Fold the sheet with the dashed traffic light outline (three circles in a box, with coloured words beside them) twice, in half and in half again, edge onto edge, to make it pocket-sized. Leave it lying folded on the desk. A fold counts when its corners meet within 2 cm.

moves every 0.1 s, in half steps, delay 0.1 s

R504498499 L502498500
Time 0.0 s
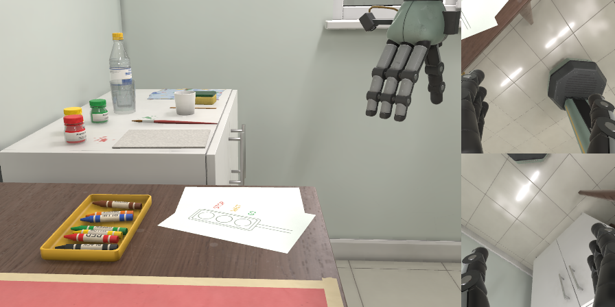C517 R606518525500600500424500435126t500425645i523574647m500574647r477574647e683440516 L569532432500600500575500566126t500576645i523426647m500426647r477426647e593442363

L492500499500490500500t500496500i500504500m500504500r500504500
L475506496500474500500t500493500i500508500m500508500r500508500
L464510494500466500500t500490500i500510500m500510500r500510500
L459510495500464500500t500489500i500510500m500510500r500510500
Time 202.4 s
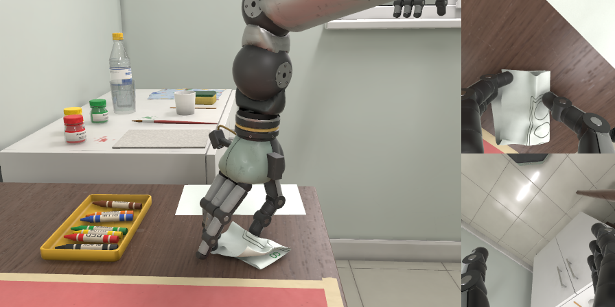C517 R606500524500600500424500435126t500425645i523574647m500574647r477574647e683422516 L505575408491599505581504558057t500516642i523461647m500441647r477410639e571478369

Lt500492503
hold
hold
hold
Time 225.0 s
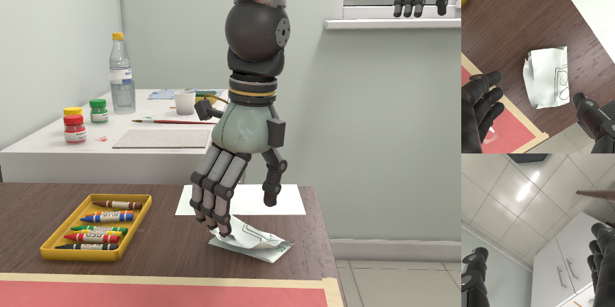C517 R606500524500600500424500435126t500425645i523574647m500574647r477574647e683422516 L504562400492599506573501569090t500555645i523447647m500447647r477447647e573476363

hold
hold
hold
R504492499 L504490499
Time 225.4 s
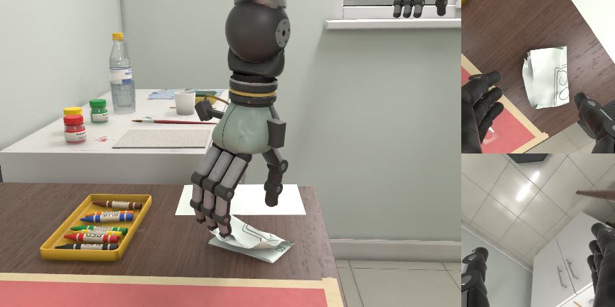C517 R606500524500600500424500435126t500425645i523574647m500574647r477574647e684422516 L504562400492600506573501569091t500555645i523447647m500446647r477447647e573476364

R504480499e493486495 L504478499e497480505
R504464499e493468497 L502464500e497464507
R504452499e493458495 L502450502e497456507
R506446499e494458489 L504444499e497456505
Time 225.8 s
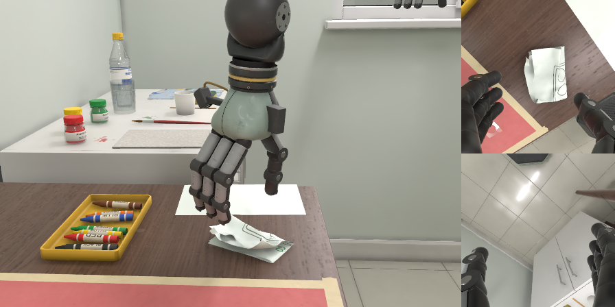C517 R606493524500600500424500435126t500425645i523574647m500574647r477574647e684415516 L504555400492599506573501569091t500555645i523447647m500446647r477447647e573470363

R504454499e492464491 L504452499e497460505
R504462499e493466495 L502460500e497462507
R502462500e493466497 L502460500e497462507
R504460501e493464495 L502458502e497460507
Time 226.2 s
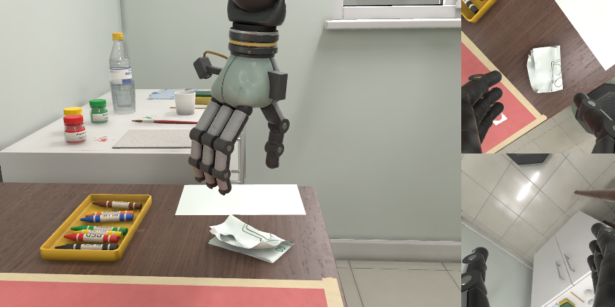C517 R606483524500600500424500435126t500425645i523574647m500574647r477574647e684406516 L503545400492599506573501569091t500555645i523447647m500446647r477447647e573461363

R504462501e493464497 L504460499e497460507
R504470499e492468503 L504468501e497462507
hold
R504498499
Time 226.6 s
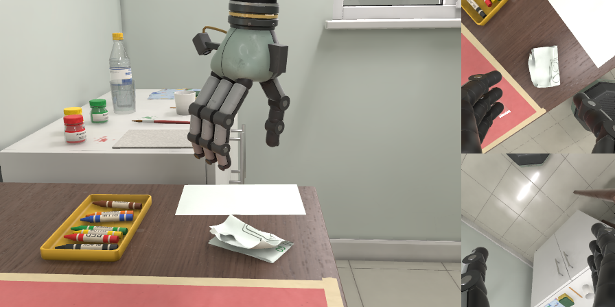C517 R606477524500600500424500435126t500425645i523574647m500574647r477574647e683399517 L504539400492599506573501569091t500555645i523447647m500446647r477447647e573453363

hold
hold
hold
hold
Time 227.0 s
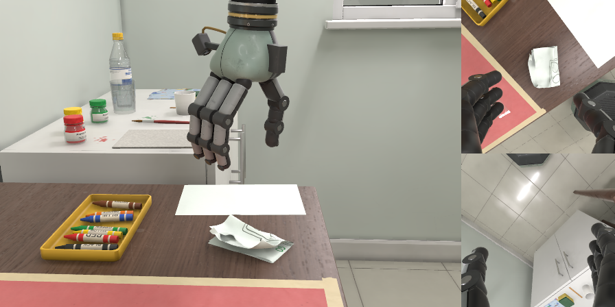C517 R606478524500600500424500435126t500425645i523574647m500574647r477574647e683400517 L504539400492600506573501569091t500555645i523447647m500446647r477447647e573454363

hold
hold
hold
hold
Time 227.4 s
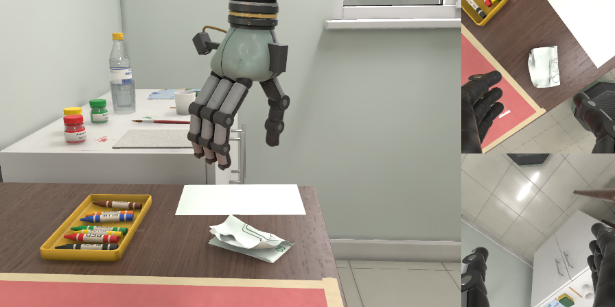C517 R606478524500600500424500435126t500425645i523574647m500574647r477574647e683400517 L504539400492600506573501569091t500555645i523447647m500446647r477447647e573454363

hold
hold
hold
hold
